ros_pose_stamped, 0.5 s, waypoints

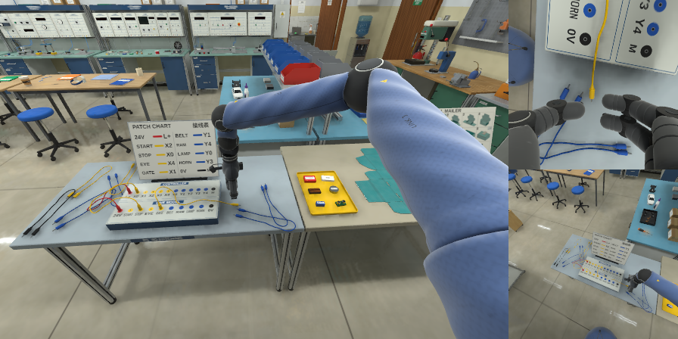R 816 27 96, -1 0 -100, 99 10 -1, 22, tips 0 -23 159, 15 21 160, -15 21 160. Base. Head -5 38. Camera 145 -11 750, 78 -7 -62, -9 -100 0
pose: {position: {x: 0.8163, y: 0.0272, z: 0.0961}, orientation: {x: -0.670, y: -0.742, z: 0.001, w: 0.003}}
gripper: {position: 0.0216}
thumb: {thumb_x: 0.0000, thumb_y: -0.0230, thumb_z: 0.1590}
index: {index_x: 0.0152, index_y: 0.0211, index_z: 0.1598}
middle: {middle_x: -0.0152, middle_y: 0.0211, middle_z: 0.1602}
base: {forward: 0.0000, left: 0.0000, turn_left: 0.000}
head: {pan: -0.088, tilt: 0.665}

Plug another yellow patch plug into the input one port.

pose: {position: {x: 0.8124, y: 0.0323, z: 0.0098}, orientation: {x: -0.667, y: -0.745, z: 0.000, w: 0.001}}
gripper: {position: 0.0218}
middle: {middle_x: -0.0152, middle_y: 0.0220, middle_z: 0.1602}
